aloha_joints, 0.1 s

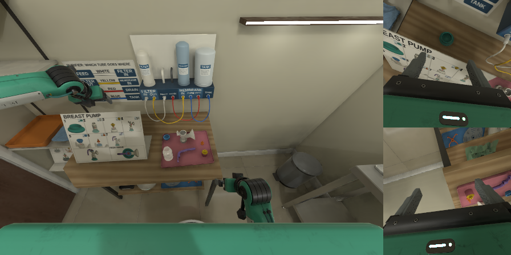R joints -22 -1 -10 143 -2 -93 8, 358 -175 880, 46 12 -88, -3 99 12, 110. L joints 125 67 -128 109 -111 63 65, 640 448 1125, 55 18 -82, 31 -95 0, 84. Torso joints 706. Base. Camera 132 3 1497, 68 0 -73, 0 -100 0
[2.178, 1.162, -2.239, 1.897, -1.943, 1.091, 1.137, 0.77, -0.392, -0.014, -0.183, 2.498, -0.032, -1.616, 0.134, 1.00, 0.706, 0.000, 0.000, 0.000]

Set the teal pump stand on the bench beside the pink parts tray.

[2.177, 1.160, -2.239, 1.895, -1.943, 1.090, 1.137, 0.77, -0.390, -0.014, -0.183, 2.496, -0.031, -1.617, 0.134, 1.00, 0.706, -0.004, 0.064, -0.077]
